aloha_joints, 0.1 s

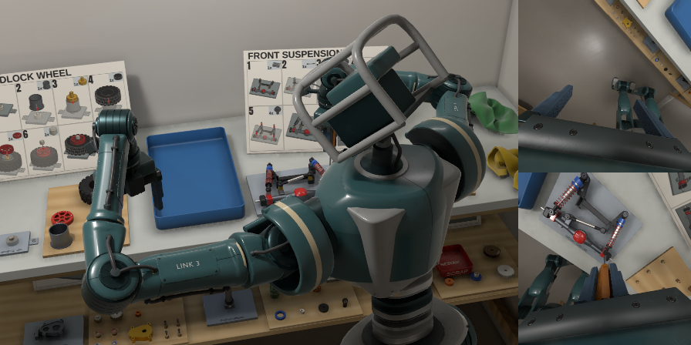R joints 81 55 -71 111 -90 103 -149, 428 -242 166, 0 0 -100, 40 -92 0, 20. L joints 128 77 -96 112 111 -115 39, 339 372 308, 0 0 -100, 0 -100 0, 110. Torso joints 404. Base. Camera -733 849 1213, 65 -49 -58, -61 -79 -3
[2.238, 1.352, -1.677, 1.962, 1.935, -2.011, 0.687, 1.00, 1.417, 0.954, -1.234, 1.929, -1.579, 1.795, -2.597, 0.18, 0.404, 0.000, 0.000, 0.000]

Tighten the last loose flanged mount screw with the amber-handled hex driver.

[2.238, 1.352, -1.677, 1.962, 1.935, -2.011, 0.687, 1.00, 1.413, 0.956, -1.236, 1.926, -1.584, 1.791, -2.602, 0.14, 0.404, 0.000, 0.000, 0.000]
